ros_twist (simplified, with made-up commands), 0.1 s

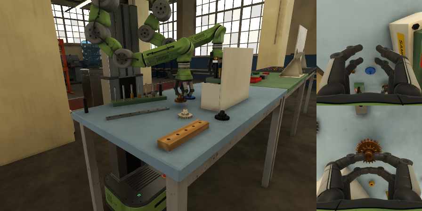R 366 47 907, 0 0 -100, -93 36 0, 12, tips 18 -14 131, 18 14 131, -18 4 130, -18 -6 129. L 365 397 1005, 0 0 -100, 92 -38 0, 30, tips 18 23 147, 18 -23 147, -18 -23 147, -18 23 147. Base. Camera 903 -686 1118, -68 68 -27, 71 70 -3

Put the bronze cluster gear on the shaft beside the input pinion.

right_twist: {linear: {x: -0.047, y: -0.007, z: 0.054}, angular: {x: 0.00, y: 0.00, z: 0.00}}
right_gripper: {position: 0.000}
right_thumb: {thumb_x: 0.000, thumb_y: 0.000, thumb_z: 0.000}
right_index: {index_x: 0.000, index_y: 0.000, index_z: 0.000}
right_middle: {middle_x: 0.000, middle_y: 0.000, middle_z: 0.000}
right_ring: {ring_x: 0.000, ring_y: 0.000, ring_z: 0.000}
left_twist: {linear: {x: 0.000, y: 0.000, z: 0.000}, angular: {x: 0.00, y: 0.00, z: 0.00}}
left_gripper: {position: 0.030}
left_thumb: {thumb_x: 0.000, thumb_y: 0.000, thumb_z: 0.000}
left_index: {index_x: 0.000, index_y: 0.000, index_z: 0.000}
left_middle: {middle_x: 0.000, middle_y: 0.000, middle_z: 0.000}
left_ring: {ring_x: 0.000, ring_y: 0.000, ring_z: 0.000}
cmd_vel: {linear: {x: 0.000, y: 0.000}, angular: {z: 0.00}}
